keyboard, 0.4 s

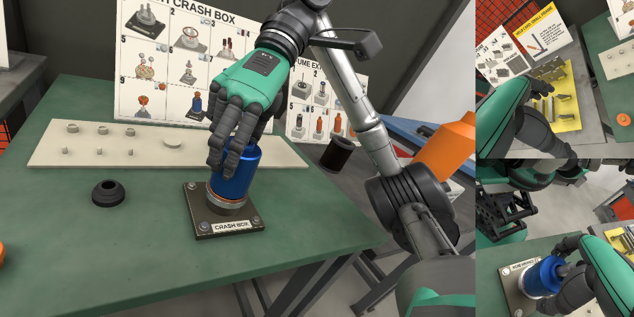R 47 157 272, 0 100 0, -47 0 -88, 74, tips 15 2 124, 24 91 125, 6 91 125, -10 41 66, -21 39 60. L -249 -17 73, 0 100 0, 63 0 -77, 96, tips 15 12 123, 21 -106 124, 4 -106 125, -13 -107 122, -28 -104 102. Base. Head -42 14. Camera 266, 15 51 84, 96 -27 0

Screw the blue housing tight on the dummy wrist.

R> q2
